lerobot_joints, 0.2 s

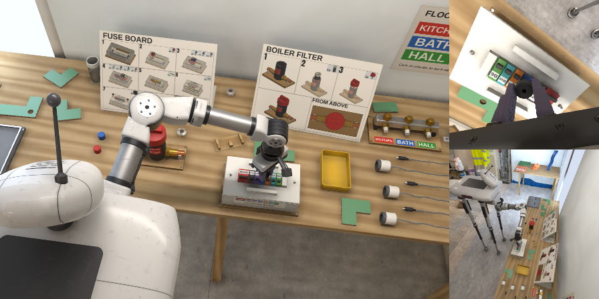R joints 3 109 103 91 71 78 -138, 616 -402 988, -1 1 -100, -74 67 1, 25. Torso joints 687. Base. Camera -155 -299 2237, 56 3 -83, 12 -99 5
{"j1.pos": 2.5, "j2.pos": 108.8, "j3.pos": 102.5, "j4.pos": 91.3, "j5.pos": 70.7, "j6.pos": 78.0, "j7.pos": -137.7, "grip.pos": 23, "t1.pos": 687.1, "forward.pos": 0.0, "left.pos": 0.0, "turn_left.pos": 0.0}

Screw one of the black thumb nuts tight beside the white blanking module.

{"j1.pos": 11.5, "j2.pos": 107.6, "j3.pos": 105.0, "j4.pos": 80.3, "j5.pos": 70.0, "j6.pos": 78.9, "j7.pos": -147.1, "grip.pos": 0, "t1.pos": 687.1, "forward.pos": 0.0, "left.pos": 0.0, "turn_left.pos": 0.0}
